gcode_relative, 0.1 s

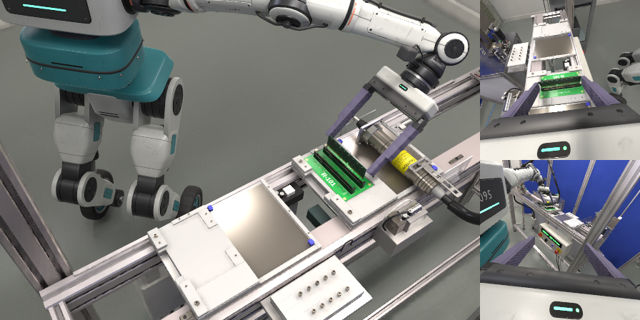R 360 -98 209, 10 93 -34, 99 -7 10, 128. L 285 693 73, 54 -53 -66, -71 -71 0, 109. Camera 935 591 747, -64 -13 -75, -21 98 1

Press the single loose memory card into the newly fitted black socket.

T2 G91 G1 X-0.1 Y0.1 Z-2.1 A0.0 B0.0 C0.0 S96.9
